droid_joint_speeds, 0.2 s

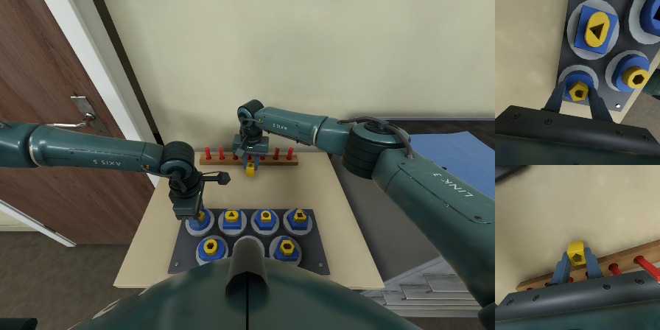R joints 79 2 -93 50 -97 81 -123, 566 -12 42, 0 0 -100, 14 99 0, 27. L joints 92 39 -112 118 -99 71 -10, 369 137 52, -1 0 -100, -100 -1 1, 43. Torso joints 387. Base. Head 0 46. Camera 110 0 516, 70 0 -72, 0 -100 0

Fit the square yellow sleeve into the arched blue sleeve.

[0.00, 0.00, 0.00, 0.00, 0.00, 0.00, 0.00, 0.99, 0.08, 0.03, 0.06, 0.05, 0.10, 0.07, -0.01, 0.61, 0.000, 0.000, 0.000, 0.00, 0.00, 0.00]
